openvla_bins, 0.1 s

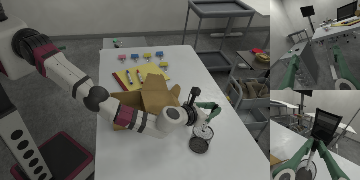R 287 67 734, 87 -11 49, 46 57 -68, 12. L -505 -272 1430, 97 -9 21, 22 66 -72, 100. Camera 1495, 0 -76 -65

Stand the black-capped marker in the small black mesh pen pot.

128 133 132 128 128 128 1 128 133 133 128 128 128 255
